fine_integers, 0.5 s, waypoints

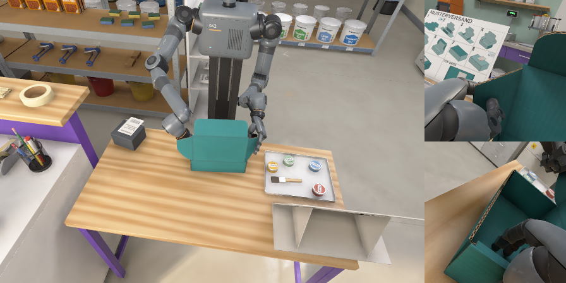R 619 -68 820, 1 -3 -100, -6 100 -3, 84, tips 17 -1 125, 28 97 125, 6 102 124, -17 100 121. L 624 156 926, 58 -51 -63, -72 -69 -10, 0, tips 36 -75 98, 30 -111 120, 6 -41 65, -13 -38 60. Base. Camera 1391 74 1752, -68 -6 -73, -13 99 3
61898,-6823,81988,-873,31320,-420,8426,1694,-119,12476,2814,9684,12546,560,10231,12408,-1733,9970,12125,62366,15615,92637,23989,-10893,11919,0,3574,-7453,9751,2964,-11111,12028,560,-4061,6465,-1303,-3780,5964,0,0,0

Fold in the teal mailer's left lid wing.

61816,-6952,81505,-942,31380,-710,8939,1689,-669,12365,2840,9958,12443,560,9760,12497,-1732,10010,12133,62865,13925,92765,26389,-7591,11464,0,3398,-8381,8591,2934,-10590,12205,560,-4162,6686,-1282,-3784,5955,0,0,-1
